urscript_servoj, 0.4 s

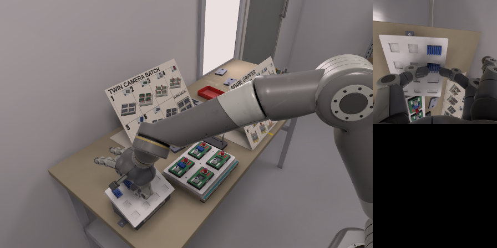R joints -18 27 13 97 -39 36 31, 690 281 116, 49 8 -87, 86 13 50, 22, tips 0 -26 158, 30 113 166, 0 19 161, -30 115 165. Torso joints 624. Base. Camera 166 517 739, 59 -55 -59, -68 -73 0
servoj([-0.3079, 0.4687, 0.2233, 1.6905, -0.6727, 0.6349, 0.5459])
rq_move(218)
set_thumb([0.000, -0.026, 0.158])
set_index([0.030, 0.113, 0.166])
set_middle([0.000, 0.019, 0.161])
set_ring([-0.030, 0.115, 0.165])
set_torso([0.624])
set_base([0.000, 0.000, 0.0000])

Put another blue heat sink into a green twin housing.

servoj([-0.3033, 0.4298, 0.2344, 1.7029, -0.6615, 0.6651, 0.5236])
rq_move(243)
set_thumb([0.000, -0.023, 0.157])
set_index([0.030, 0.110, 0.168])
set_middle([0.000, 0.015, 0.159])
set_ring([-0.030, 0.117, 0.164])
set_base([0.000, 0.000, 0.0004])
